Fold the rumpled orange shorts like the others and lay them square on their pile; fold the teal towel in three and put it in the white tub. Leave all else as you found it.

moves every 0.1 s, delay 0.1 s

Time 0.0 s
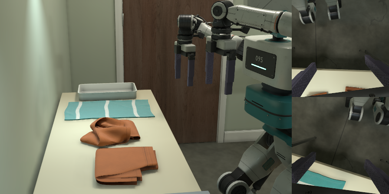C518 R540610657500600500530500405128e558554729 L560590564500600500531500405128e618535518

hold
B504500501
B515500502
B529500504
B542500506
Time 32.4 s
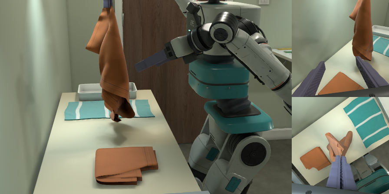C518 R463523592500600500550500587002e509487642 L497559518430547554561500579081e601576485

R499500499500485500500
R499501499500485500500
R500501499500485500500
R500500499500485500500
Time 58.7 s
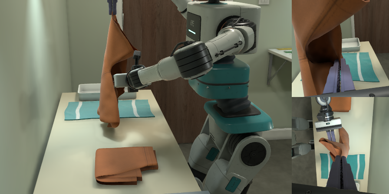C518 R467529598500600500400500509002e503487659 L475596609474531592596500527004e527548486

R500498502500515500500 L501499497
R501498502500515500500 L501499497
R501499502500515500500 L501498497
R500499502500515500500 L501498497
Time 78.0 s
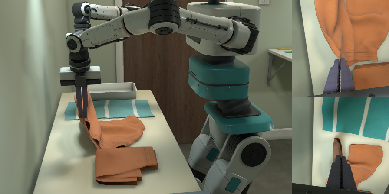C518 R436595619502599483599500513002e482539688 L443613552498599515599500513004e509523509

R519506496499501503500 L513507495497500504500e509498486
R521504500499501504500e506506519 L513503498497499505500e510498485
R522503502499501505500 L513502500498499505500e512497485
R522503503499501506500 L514501501498499505500e512500485
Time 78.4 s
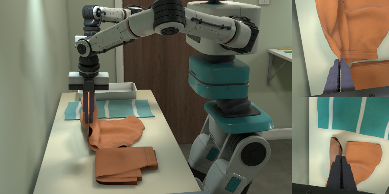C518 R444597617496598482599507512002e485541695 L449616550491599511599507514004e513522503

R522503502499501506500 L514501501498500505500
R522505502499501505500 L513502501499500505500
R521507502499501505500 L513504501498499505500e509499490
R520508502499501505500 L513505501498499505500e508506489
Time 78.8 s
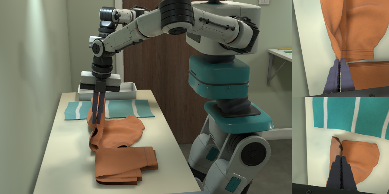C518 R454599619486597481598516510002e488542703 L455617551483598508598516514004e518521498

R520509502499501504500 L513507501498500505500
R520511502500501504500 L513507500498500504500e507505491
R519512502500501504500 L512507501498500504500e506509491
R518513501500500504500e504520505 L512508501498499504500e505509492
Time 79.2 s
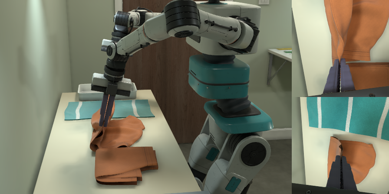C518 R463604619478596481597523508002e490545707 L461620551476597505596523514004e521524494

R518515501500500504500e507546501 L511508501498499504500e504503496
R517515502499500504500e511558499 L511509501498500504500
R515515503499500504500e514551498 L511510501498500504500
R515516502500500505500e513538499 L510510501499500504500e502511495
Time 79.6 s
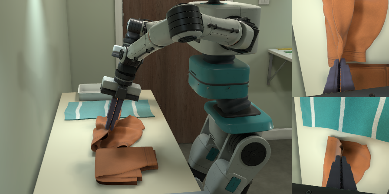C518 R471610620473594479595529508002e494566707 L466624551469595502594530514004e521526493

R515517501500500504500e513529500 L510510501499500503500e503517494
R514518501500499504500e514525502 L509510500498499503500e501515496
R513519502500499503500e514521503 L507510501498500503500e499510499
R512520502499499503500e515520504 L508511501498500503500e497508501
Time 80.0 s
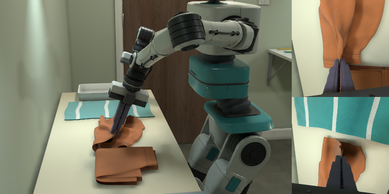C518 R477618621467592479593535508002e501577707 L470628552464593500592536514004e522532491

R510521501499499503500e515517506 L507512501498500503500
R509521501500499503500 L506511501498500502500
R508522501500498503500 L506511500498500502500
R508522501499498502500e516512507 L506511500499500502500
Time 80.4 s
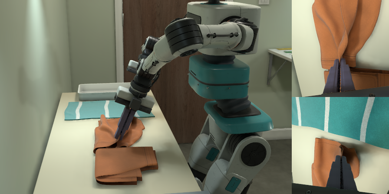C518 R481627621464590478592539510002e507584710 L473633552460592497591540513004e520536492

R506519500499498502500e518515505 L505509501499500502500
R504516500e514512503 L503507501
R503513501500499501500 L502506500499500501500
R502509500 L500504500
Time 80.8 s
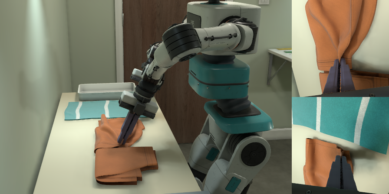C518 R484635621462589476590541511002e513588712 L475637552458591496590542512004e519538493

R500505500
L500501500
R500500500
hold
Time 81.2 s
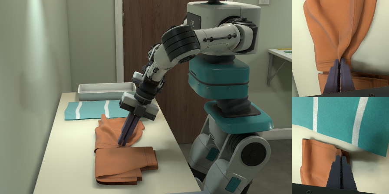C518 R484637621462589476590542512002e513589712 L475638552458591495590543512004e519539493

hold
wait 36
R501498500500499500520 L501498500500500500518
R502497501 L502496500
R501498501
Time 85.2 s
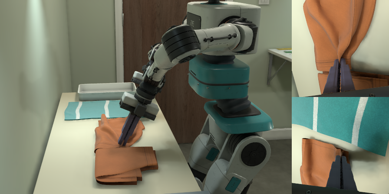C518 R485636622462589476590541513002e513588712 L475637552458591495590543512004e520538492

hold
hold
hold
hold
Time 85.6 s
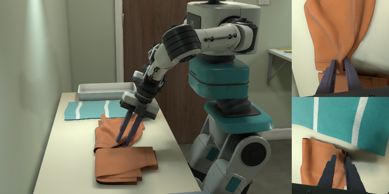C518 R485636622462589476590542513022e513588712 L475637552458590495590543512022e520538492

hold
R502493501500499499505 L502495500500499498504
R504486503501497497517 L505489501500499495512
R506480505501494495500 L507483501501498493500
R506475506502492494503 L508481501501497491503
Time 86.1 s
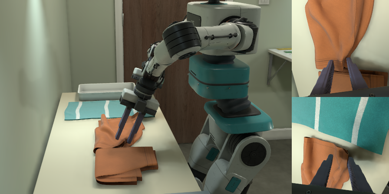C518 R486631623467591475591538517039e511585713 L477632553464593495592537514034e520535492

R503477507505489496500 L505484501502494491500
R500482507507486498500 L502490500503491491500e499489503
R498486508507485499500 L500494500503488492500
R497488508507485500503 L500496501503486493503
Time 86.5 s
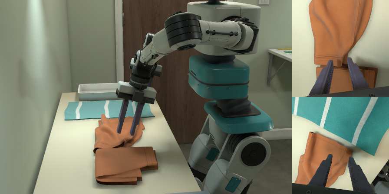C518 R487622626476594477587532538042e506579714 L478627553477597495593523527037e520530493

R497491507507485501500 L500497500503485494500
R497493506506485501500e493487501 L500497499502484496500
R497494506506486501500 L500497500502484497500
R497494506505487501500 L500497500502484497500
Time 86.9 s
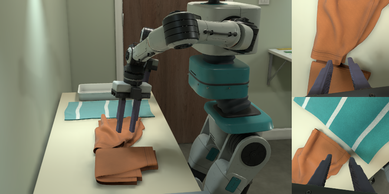C518 R486618629479596482575528560045e503573714 L478626553485599494585515550040e519530494

R498495505505488501500 L499498500502483497500
R498495506505488501500 L500499500502483497503
R498496506504488501500 L500499500502483497500
R497497505504488502500 L500499500502483498500e499498501
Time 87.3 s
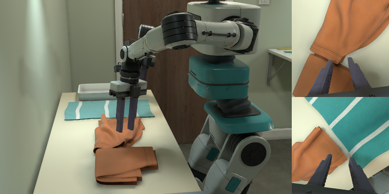C518 R484616632481597485560524576045e502570714 L478625553492600495567509573040e518531495

R498497505504488502500 L500499500502484498500
R498497505504488501503 L500499500502484498500
R498497505504488501500 L500499500502483499500
R498497504503489502500 L499499500501483499500
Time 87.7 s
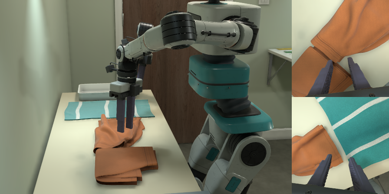C518 R484615634481597487546520586045e501568715 L478625553495600496549506587043e518531495

R498497504503489502500 L500499500501483499500
R498497504503488502500 L500499500501483499500
R498497504503488502500 L500499499502484499500
R498497504503489502500 L500499500502484499500
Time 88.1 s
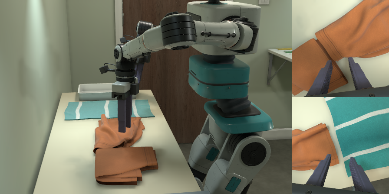C518 R483613636481597488529517594048e501566716 L478624553498600497526503597043e518531495

R498497504503489502500 L500500500501483499500
R498497504502488502500 L500500500501483499500e501497499
R498496504502488502500 L500500500502483500500
R498496504502488503503 L499500500501483500500
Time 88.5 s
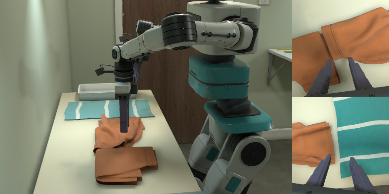C518 R482612637480597488511514598048e502564718 L478624553500600499499501600043e518531495

R498496503501488503500 L500500500501484500500
R498495503501488503500 L500500500501484500500
R498494503501487503500 L500500500502483500500
R498495503501487504504 L500500500502483501500
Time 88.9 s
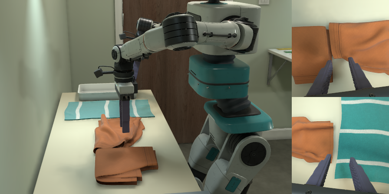C518 R481609639477596485488512599052e504562721 L478624553500600502470498595043e519532494

R498496503500488504500 L500501500501483501500
R498495503500488504500 L500501500501483500500
R498495503500488504500 L500501500501483500500
R498495502500488504500 L500501500501484500500e502499498
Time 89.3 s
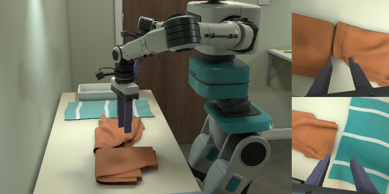C518 R480608640474595482471511595052e508560725 L478624553498600503449497586043e520532493

R498496502500488504500 L500501500501484500500
R497496503500488504503 L500502500501483501500
R498496502499488504500 L500502500501483501500
R498496502499488504500 L499502499501483501500
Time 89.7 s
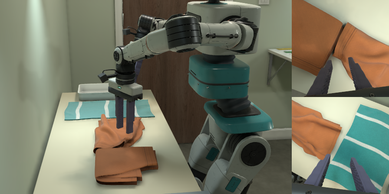C518 R479605641472593475451508587052e512557729 L478625553496600504426495567043e521532492

R498497502499489504500 L499502500501483501500e500498501
R498497501499489505504 L500502500501483500500
R498496501498489505500 L500501500501484500500
R497496502498489504500 L500502500501484501500
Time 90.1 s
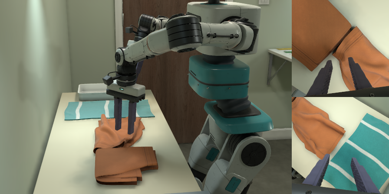C518 R478604642471591470438506578056e518556734 L478626553495600504413493549043e521532492

R497497502498489504500 L500503500500483501500
R498497501498489505500 L500503500500483501500
R498497501498489505500 L500503500500483501500
R498497500498489504503 L500503500500483501500
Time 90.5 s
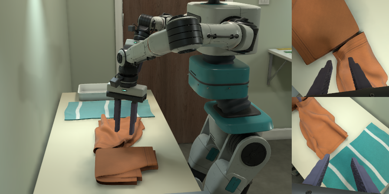C518 R477603642470588462425503566056e524553738 L478627553492600503403491524043e521533492

R498497500497489504500 L500503500500483501500
R498497500497489504500 L500502500500484501500
R498498501497490504500 L500502500500485501500e497499503
R498498500497492503500 L499503500499486501500
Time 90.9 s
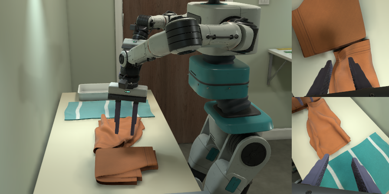C518 R476601642472584454415501553059e530550740 L478628553490599501401490499043e520533492

R499498500498494502500 L499502500499489501500
R499499500499495502500 L500501499500493500500
hold
L500500500500499500500
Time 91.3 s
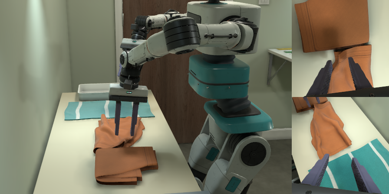C518 R476601642473582450411499546059e532549741 L478629552490599499401490488043e520533493

R500500500499500500500
hold
hold
L500503499500500500503
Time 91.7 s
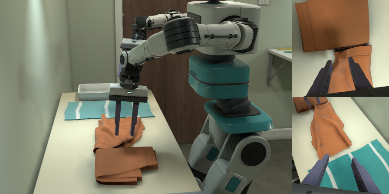C518 R476601642473582449411500546059e532549741 L478629552489599499401489487043e519533493

L500507498500500501504
L500511498
L501514498500500501500
L500517498
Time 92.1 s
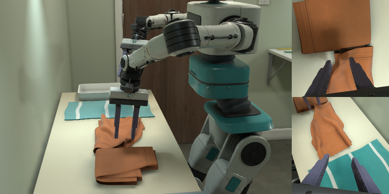C518 R476601642473582449411500546059e532549741 L478633552488599499402488487047e519536493

L500518498
L500517499
L500515500
L500512501e499511500
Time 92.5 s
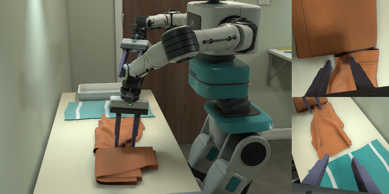C518 R476601642473582449411500546059e532549741 L478641551488599499402488487047e518540494

L500509500e502512498
hold
hold
hold
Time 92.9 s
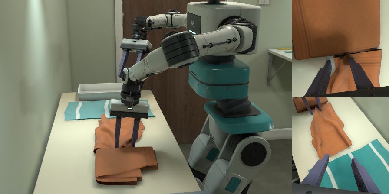C518 R476601642473582449411500546059e532549741 L478643551488599499402488487047e519543493

L499503499500500500491
L498502499500500501482
L497502499
L496502499500500501472
L496502499
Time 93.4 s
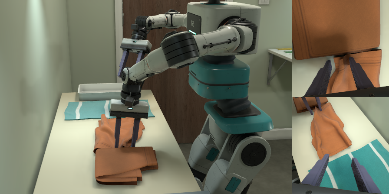C518 R476601642473582449411500546059e532549741 L476643551487599499402487487019e519543493

L499502500500500499490
L498502500
L499502499500500500495
L498502499500500500495
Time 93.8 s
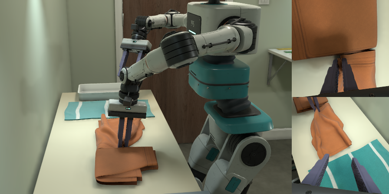C518 R476601642473582449411500546059e532549741 L476642551488599499402487487009e518543493

L498502499
hold
hold
L500497500499500499500
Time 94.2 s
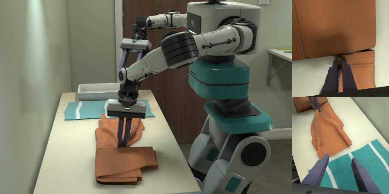C518 R476601642473582449411500546059e532549741 L475642551487599499402487487009e518543494

L499492500498500498500
L499485501497500497500
L499480502497500496500
L498476503497500497500
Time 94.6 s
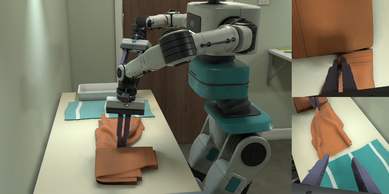C518 R476601642473582449411500546059e532549741 L475638551491599496401490487009e516540495

L498474503497500498500
L499473503497502499500
L499473504497503500500e497481506
L499473505496505502500e497483506
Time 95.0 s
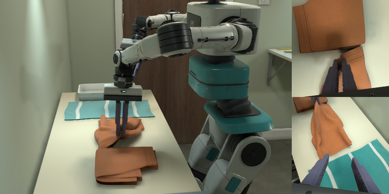C518 R476601642473582449411500546059e532549741 L474626553493599492401492489009e515533498

L499473505496508503500e498486506
L498474505496511503500e500484504
L498474506495513503500
L499474506494514504500
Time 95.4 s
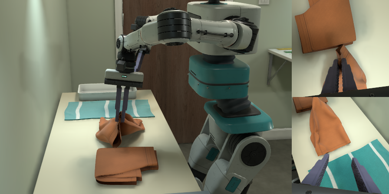C518 R476601642473582449411500546059e532549741 L474614555487598487401487504008e515526500

L499476506494515505500
L498479505495514505500
L499483505496512504500
L500487504497509503500
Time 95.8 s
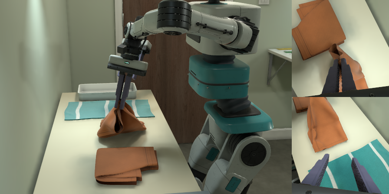C518 R476601642473582449411500546059e532549741 L473604558476596483405481526007e515521501

L499491503498507502500
L499495501
hold
L500500500500500500500
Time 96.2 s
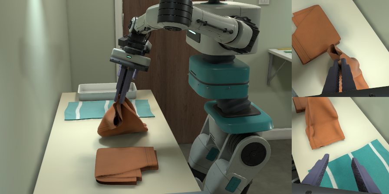C518 R476601642473582449411500546059e532549741 L473601559473595482408480535007e516519502

hold
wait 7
L500498501500502501500
L500495501500503501500
L500492501500505501500
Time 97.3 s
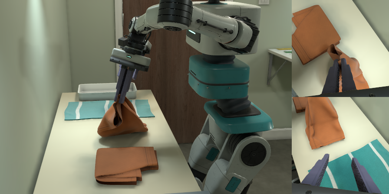C518 R476601642473582449411500546059e532549741 L473600559472594483409479536007e516519501

L500491502500507502500
L500489503500508502500
L501486503499509503500
L501484503499511503500e509491495
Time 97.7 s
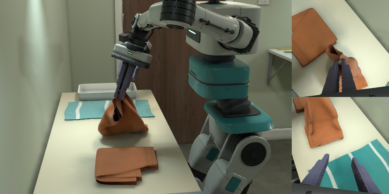C518 R476601642473582449411500546059e532549741 L473596560467593486414477545007e518517499

L500482503499513503500e511491493
L501481502499513504500
L501482502500513504500
L501482502500513504500
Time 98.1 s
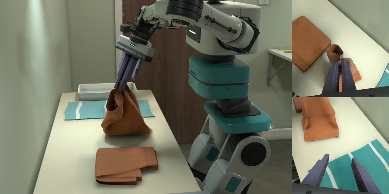C518 R476601642473582449411500546059e532549741 L473588561460591491426473561007e524514495

L501482502499513504500
L501482502499513504500
L501483502499513504500
L501483502499513504500
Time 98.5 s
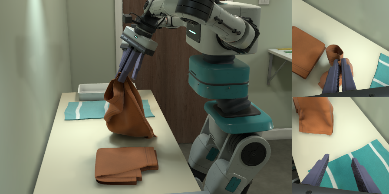C518 R476601642473582449411500546059e532549741 L474580562453588499441469575007e530514491

L501483501499513504500
L501484501499513504500
L501485501500513504500e517501489
L502485501500513504500
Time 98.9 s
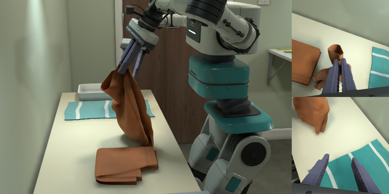C518 R476601642473582449411500546059e532549741 L474573562448585508460468586007e536514486

L502485501499513504500
L502485500499513504500
L502485500499513504500
L502486500499513505500
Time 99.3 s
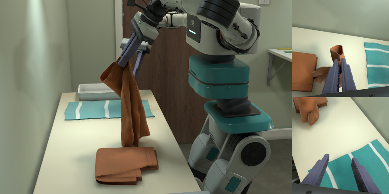C518 R476601642473582449411500546059e532549741 L475566562446582518480467592007e543517482

L502486500499513505500
L502486498499513504500
L502487498499513504500
L503487498499513505500
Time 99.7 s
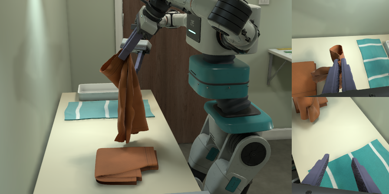C518 R476601642473582449411500546059e532549741 L476560562445579527501468595007e549520478

L503487497499512505500
L503487496499512505500
L503488495498513504500
L503488495498513504500
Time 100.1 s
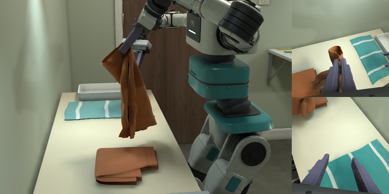C518 R476601642473582449411500546059e532549741 L477554560445575537521470593007e555524475

L504489495499513505500
L504489494499513505500
L504490493499512505500
L504490493499512505500
